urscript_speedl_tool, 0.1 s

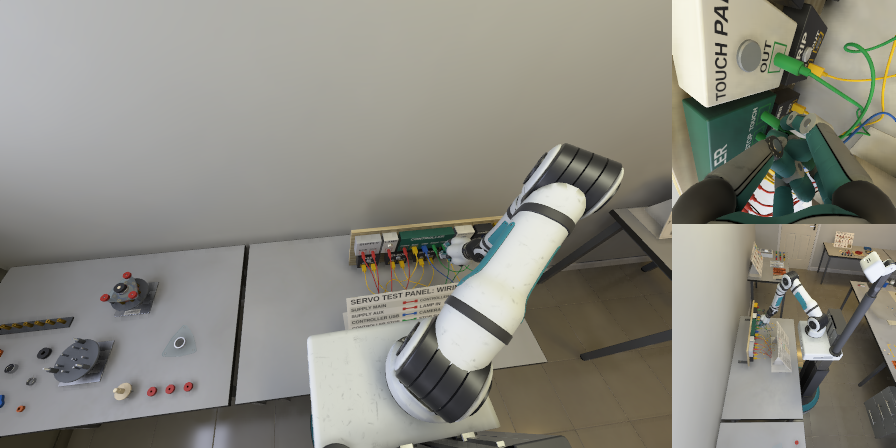R 433 901 534, -11 86 50, -51 38 -77, 20, tips 0 33 87, 7 -3 145, -9 -8 125, -7 7 146, 19 3 102. Base. Camera 1875, 0 80 60, 100 0 0

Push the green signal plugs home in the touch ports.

speedl(in_tool([-0.006, -0.011, 0.009, 0.00, 0.00, 0.00]), a=5)
rq_move(220)
set_thumb([0.000, 0.000, 0.000])
set_index([0.000, 0.000, 0.000])
set_middle([0.000, 0.000, 0.000])
set_ring([0.000, 0.000, 0.000])
set_little([0.000, 0.000, 0.000])
set_base([0.000, 0.000, 0.00])
